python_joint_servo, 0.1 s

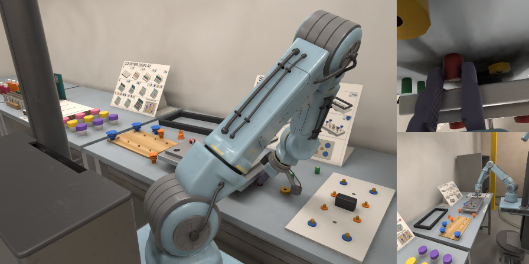R joints 27 44 31 121 26 29 -132, 491 79 877, 0 56 -83, -100 0 0, 21. Torso joints 530. Base. Camera -245 -325 1370, 69 62 -37, 66 -75 -4
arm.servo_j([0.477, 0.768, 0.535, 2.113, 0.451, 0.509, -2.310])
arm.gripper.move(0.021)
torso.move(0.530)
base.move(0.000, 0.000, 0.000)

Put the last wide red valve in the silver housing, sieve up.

arm.servo_j([0.513, 0.757, 0.526, 2.107, 0.415, 0.551, -2.328])
arm.gripper.move(0.016)
